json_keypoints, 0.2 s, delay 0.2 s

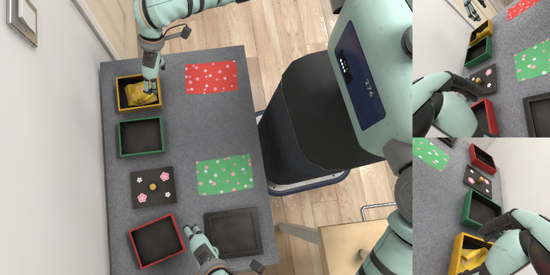R 506 -198 101, -4 -5 -100, 53 84 -6, 60, tips 13 4 105, 17 78 107, 4 76 105. L 479 248 128, 0 0 -100, -45 89 0, 67, tips 13 -1 105, 18 -79 106, 4 -81 105. Base. Camera 440 169 918, -3 -21 -98, -97 23 -2
{"right": {"points": [510.9, -193.0, 220.8, 484.3, -232.2, 103.5, 527.0, -164.8, 98.5], "thumb": [13.0, 4.4, 105.1], "index": [17.2, 78.4, 107.0], "middle": [3.6, 75.7, 105.4]}, "left": {"points": [478.9, 248.1, 248.4, 459.3, 286.6, 128.3, 498.1, 209.0, 128.4], "thumb": [12.8, -0.8, 105.1], "index": [17.7, -79.4, 105.8], "middle": [3.5, -80.9, 105.1]}, "base": [0.0, 0.0, 0.000]}

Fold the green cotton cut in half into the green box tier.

{"right": {"points": [485.9, -170.4, 221.9, 461.0, -198.3, 102.5, 507.3, -144.9, 101.3], "thumb": [13.1, 9.7, 104.5], "index": [17.3, 75.9, 105.4], "middle": [3.6, 71.1, 105.4]}, "left": {"points": [473.8, 236.7, 245.2, 465.5, 277.7, 125.2, 481.7, 195.2, 125.3], "thumb": [13.1, -1.9, 104.9], "index": [17.7, -77.8, 105.2], "middle": [3.6, -77.4, 105.1]}, "base": [0.1, 0.1, 0.000]}
